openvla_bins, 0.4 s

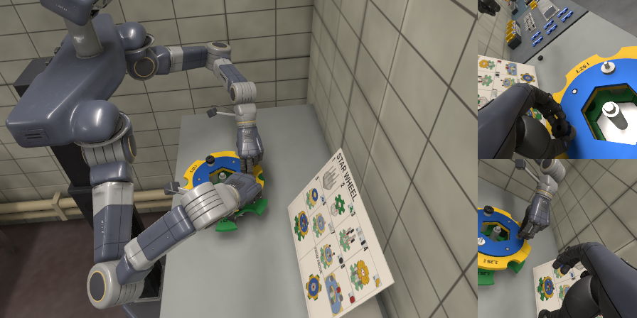R 4 108 842, 16 57 81, 40 -78 47, 63, tips 15 8 124, 24 85 125, 6 86 125, -10 40 66, -22 39 59. L 23 28 1121, 7 72 69, -9 -69 72, 21, tips 15 -29 124, 23 -65 125, 5 -64 125, -10 -42 56, -22 -42 51. Base. Camera 974, -7 -72 -69

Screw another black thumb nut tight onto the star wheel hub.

128 128 128 128 128 128 168 128 128 128 128 128 128 128 128 128 128 128 128 128 128 128 128 131 131 132 174 174 15 127 128 128 128 128 128 128 127 129 128 128 128 128 128 128 128 128 128
